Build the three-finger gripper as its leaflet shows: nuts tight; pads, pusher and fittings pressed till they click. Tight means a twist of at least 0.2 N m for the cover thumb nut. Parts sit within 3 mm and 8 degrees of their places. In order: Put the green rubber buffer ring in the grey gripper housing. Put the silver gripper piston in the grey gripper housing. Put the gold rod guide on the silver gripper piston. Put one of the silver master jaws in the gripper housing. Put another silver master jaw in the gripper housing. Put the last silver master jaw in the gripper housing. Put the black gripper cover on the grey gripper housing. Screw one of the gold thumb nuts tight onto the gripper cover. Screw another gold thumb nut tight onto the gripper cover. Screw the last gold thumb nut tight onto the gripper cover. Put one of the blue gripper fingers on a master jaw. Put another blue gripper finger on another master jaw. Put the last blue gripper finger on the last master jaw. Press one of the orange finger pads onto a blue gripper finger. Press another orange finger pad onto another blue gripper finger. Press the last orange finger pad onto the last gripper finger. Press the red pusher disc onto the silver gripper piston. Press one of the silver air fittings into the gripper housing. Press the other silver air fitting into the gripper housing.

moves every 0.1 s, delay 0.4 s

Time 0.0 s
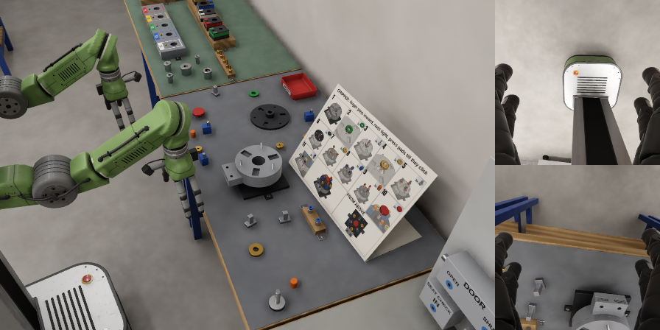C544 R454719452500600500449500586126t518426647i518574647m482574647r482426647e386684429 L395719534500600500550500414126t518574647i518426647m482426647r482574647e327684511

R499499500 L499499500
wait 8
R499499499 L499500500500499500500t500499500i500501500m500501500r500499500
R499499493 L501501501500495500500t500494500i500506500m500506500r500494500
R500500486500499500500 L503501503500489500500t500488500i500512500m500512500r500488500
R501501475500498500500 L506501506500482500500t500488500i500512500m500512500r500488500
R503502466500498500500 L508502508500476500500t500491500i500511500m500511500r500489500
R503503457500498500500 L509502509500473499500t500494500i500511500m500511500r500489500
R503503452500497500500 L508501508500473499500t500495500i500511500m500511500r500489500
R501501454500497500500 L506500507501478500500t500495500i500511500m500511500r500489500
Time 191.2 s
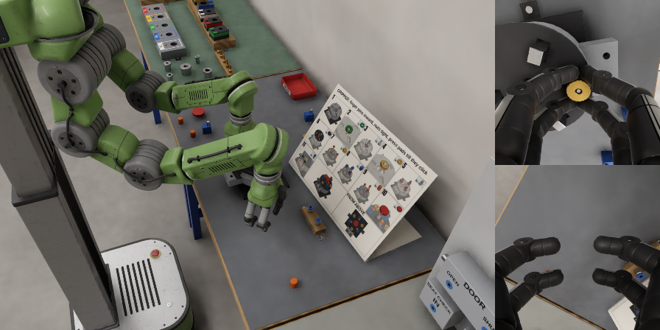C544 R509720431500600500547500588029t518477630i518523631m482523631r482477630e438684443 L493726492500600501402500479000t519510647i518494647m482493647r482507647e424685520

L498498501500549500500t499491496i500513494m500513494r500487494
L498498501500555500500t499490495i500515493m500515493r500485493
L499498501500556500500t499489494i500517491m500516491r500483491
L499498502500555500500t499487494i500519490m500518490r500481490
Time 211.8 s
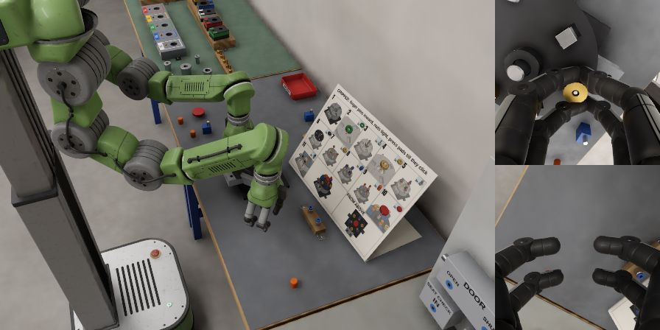C544 R509720431500600500547500588029t518477630i518523631m482523631r482477630e438684443 L492727492502600498432500426000t518506647i518498644m482505642r482510648e420675522

L501500503502496501500t500487493i500513494m500507496r500476489
L501501503502487501500t500495496i500503498m500497500r500487493
L500502502501474501500t500505499i500490502m500486504r500502498
L501501502500458501500t500508499i500483503m500481505r500508499
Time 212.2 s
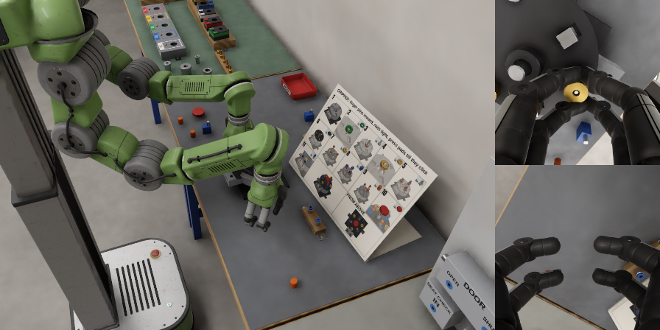C544 R509720431500600500547500588029t518477630i518523631m482523631r482477630e438684443 L492727492502600498432500426000t518506647i518499644m482505642r482510648e420674521

L501500502500447501500t500507500
L500500501500443500500
L499500500500442500500
L499500500500442500500
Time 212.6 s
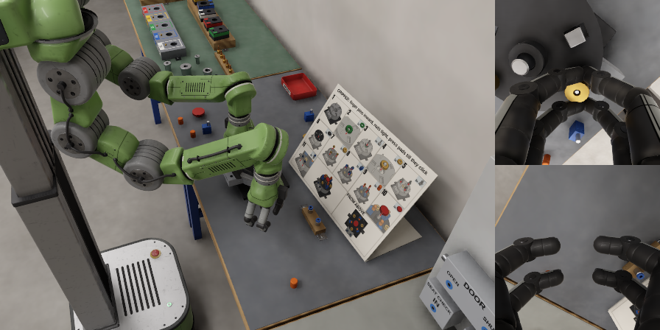C544 R509720431500600500547500588029t518477630i518523631m482523631r482477630e438684443 L492727492501600500446500416000t519510647i518499643m482499643r482509646e421674521

L499500500500443500500
L499500501500444500500
L498500501500443500500
L499500501500443500500
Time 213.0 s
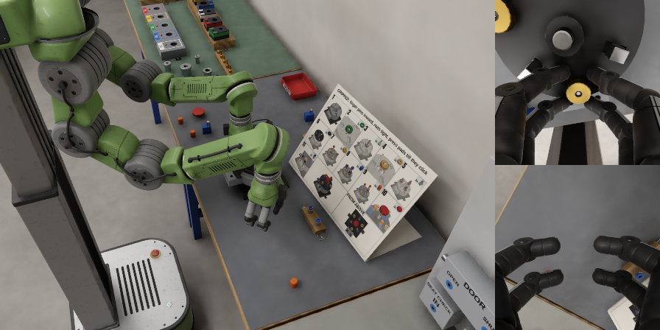C544 R509720432500600500547500588029t518477630i518523631m482523631r482477630e438684443 L493727492500600500521500402016t518516647i518485646m482484646r482516646e422676521

L499500501500443500500
L498500501500444500500
L498500501500444500500
L499500500500443500500
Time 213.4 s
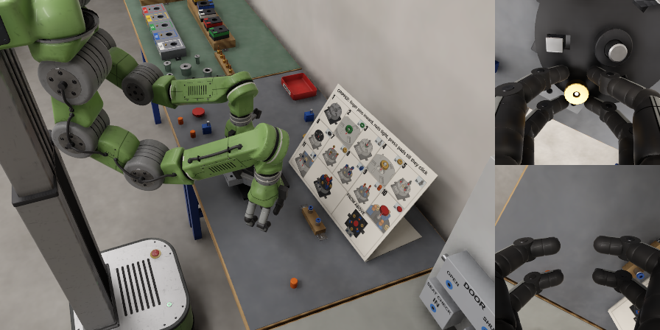C544 R509720431500600500547500588029t518477630i518523631m482523631r482477630e438684443 L493727492500600500580500439017t518517647i518484646m482483647r482516646e422679521

L499500500499443500500
L499500501499443500500
L500500502500443500500m500504499
L500501503500443500500m500507498r500502501
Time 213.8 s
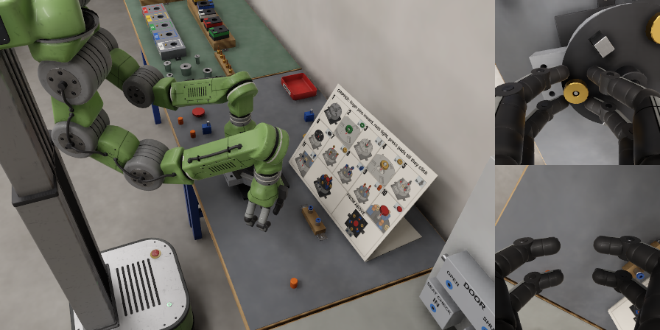C544 R509720431500600500547500588029t518477630i518523631m482523631r482477630e438684443 L493727492500600500597500526017t518517647i518484646m482483647r482516646e423681520

L499501502500443500500m500503499
L499500501500443500500m500501500
L498500500499443500500
L497500499499443500500
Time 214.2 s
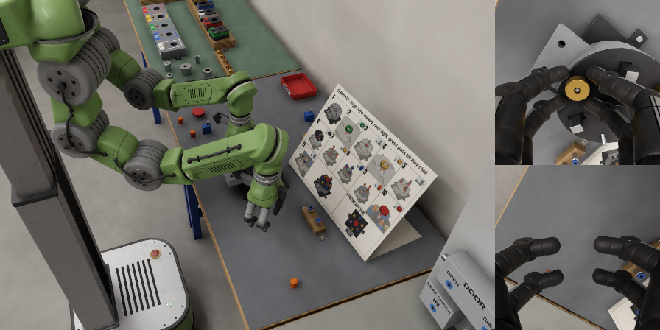C544 R509720431500600500547500588029t518477630i518523631m482523631r482477630e438684443 L493727492501600500547500588017t519517647i518484646m482481647r482515646e423683520

L497500500499450500500
L499500500500463500500
L500500501500477500500
hold
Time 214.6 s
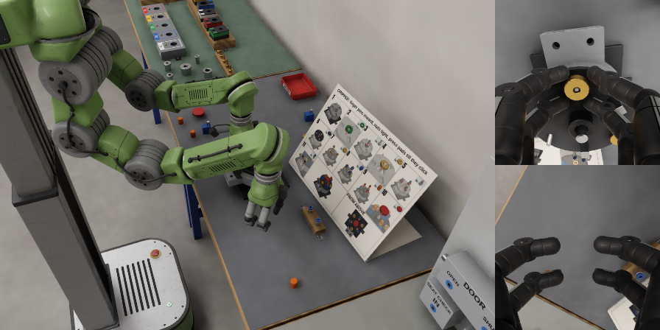C544 R509720432500600500547500588029t518477630i518523631m482523631r482477630e438684443 L493727492501600500468500595017t518517647i518484646m482483647r482515647e423684520

hold
L498500501500500500500
hold
hold
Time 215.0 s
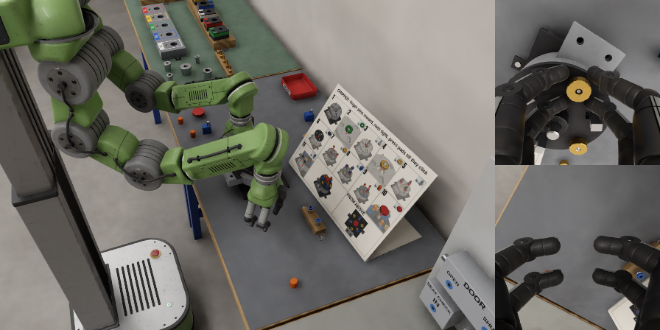C544 R509720431500600500547500588029t518477630i518523631m482523631r482477630e438684443 L493727492500600500425500566017t519517647i518484646m482484647r482516647e424684520

hold
L499500501499492500500t500498500i500501500m500502500r500498500
L498500501499483500500t500495500i500504500m500505500r500495500
L498499501500471500500t500495500r500495500
L498499501500462500500t500495500i500504500m500505500r500495500
L499499501500458500500t500495500i500504500m500505500r500495500
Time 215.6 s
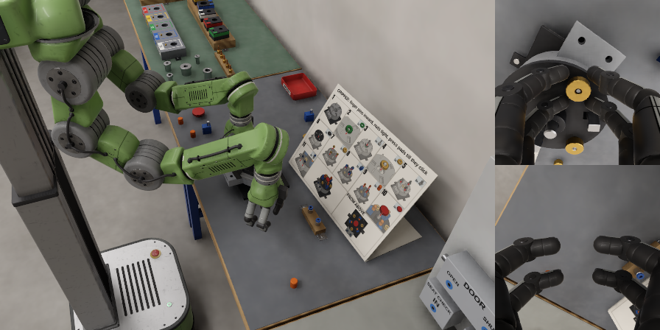C544 R509720431500600500547500588029t518477630i518523631m482523631r482477630e438684443 L493727492500600501421500562017t519517647i518484646m482483647r482516647e424684520

L499499502500458500500t500495500i500504500m500505500r500495500
L499498501499463500500t500495500i500504500m500505500r500495500
L499498502499471500500t500501500i500504500m500505500r500495500
L499499502500481499500t500499500i500501500m500501500r500499500
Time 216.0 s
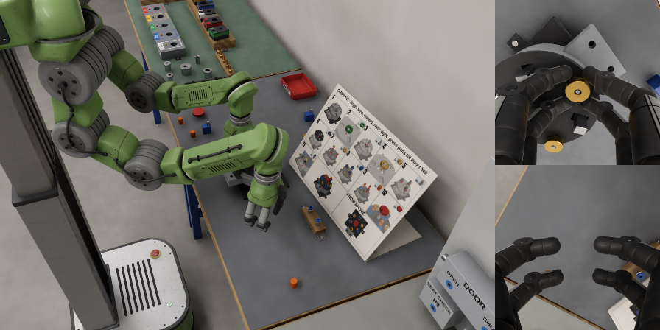C544 R509720431500600500547500588029t518477630i518523631m482523631r482477630e438684443 L493727492500600500404500529009t519511647i518487646m482488647r482512647e424685520

L499499501500490499500t500493497i500507497m500508496r500492496
L499500501500506500500t500487494i500513493m500515492r500485492
L499500501500522500500t500487494i500516492m500517491r500483491
L499499501500539500500t500490495i500513494m500514493r500486493
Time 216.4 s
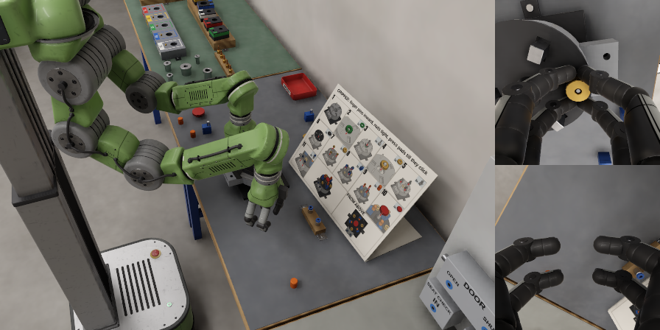C544 R509720431500600500547500588029t518477630i518523631m482523631r482477630e438684443 L493727492500600500403500476000t519507647i518491646m482492647r482507647e424685520

L499499502500550500500t499492496i500512494m500516492r500484492
L498499502500555500500t499491496i500515493m500518491r500482491
L498499502500556499500t499491496i500516492r500481490
L498499502500556499500
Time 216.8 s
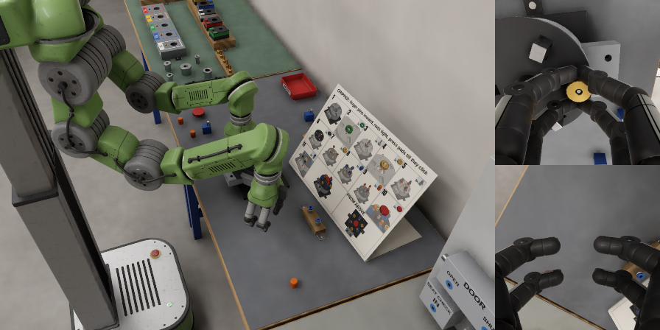C544 R509720431500600500547500588029t518477630i518523631m482523631r482477630e438684443 L493727492500600500402500481000t519503645i518495645m482494646r482505646e424685520

L499500503500556500500m500519490r500480489
L500500502501556500500i500519490
L500500502501557499500r500480490
L499499502500557499500
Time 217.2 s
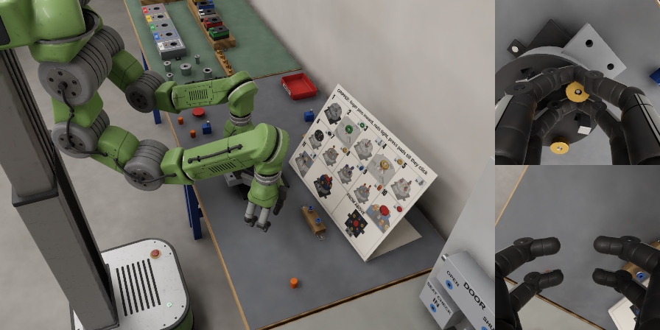C544 R509720431500600500547500588029t518477630i518523631m482523631r482477630e438684443 L493727492500600500415500552000t519500644i518493646m482495646r482505646e423685520

L499499503500556500500
L500499502500556500500t499491495
L500499502500556500500
L499499502500556499500
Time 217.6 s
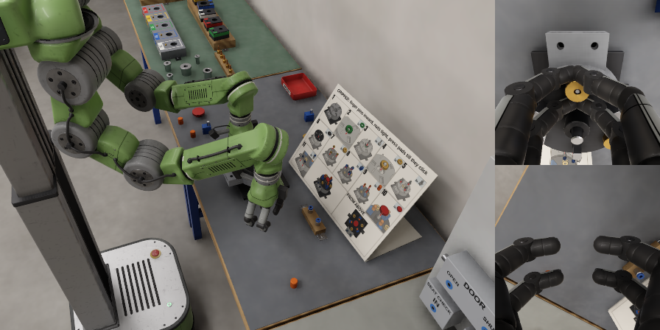C544 R509720431500600500547500588029t518477630i518523631m482523631r482477630e438684443 L493727492500600500478500597000t519500644i518493646m482494646r482505646e423684520

L499499502500556499500
L498499501501556499500
L498499501501556499500
L498499502500556500500
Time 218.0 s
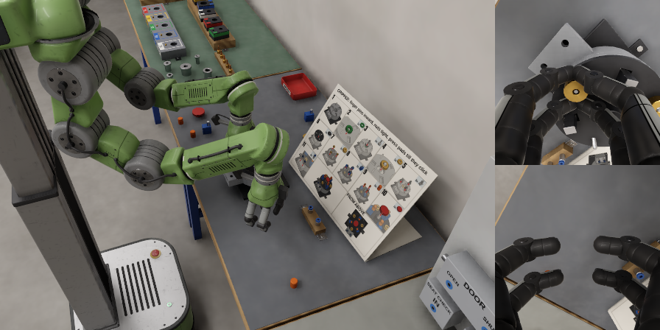C544 R509720431500600500547500588029t518477630i518523631m482523631r482477630e438684443 L493727492500600499553501585000t519501645i518491647m482494646r482505646e423682520

L498499503500556500500
L498500503500556500500
L498500503500556499500r500480489
L499500503500556499500
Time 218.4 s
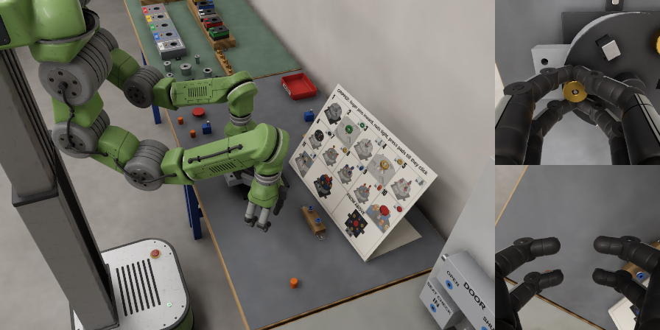C544 R509720431500600500547500588029t518477630i518523631m482523631r482477630e438684443 L493727492500600500598500521000t519501645i518491647m482494646r482505646e422681520

L499499502500556500500
L499499502501556500500
L500499503500556499500
L500500502500556499500m500515492
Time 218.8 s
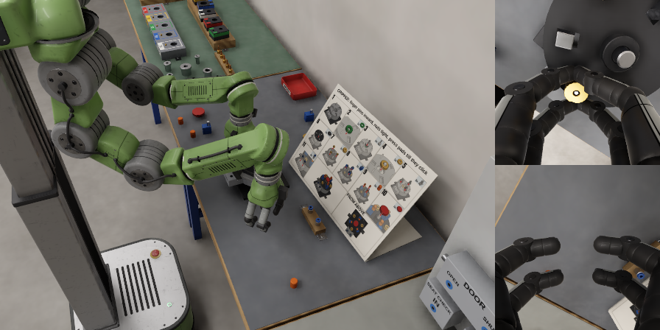C544 R509720431500600500547500588029t518477630i518523631m482523631r482477630e438684443 L493727492500600499584500445000t519501645i518493646m482497645r482504646e422678521

L500500501500556500500
L500500501500556500500
L499500500500501500500
hold
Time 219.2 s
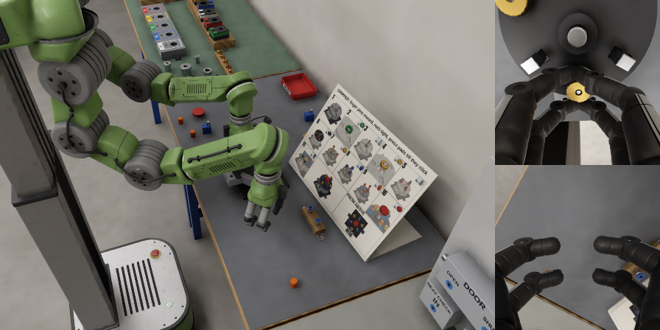C544 R509720431500600500547500588029t518477630i518523631m482523631r482477630e438684443 L492727492500600500519500402000t519502645i518493646m482498644r482506647e422676521

hold
hold
hold
L498500500500491500500
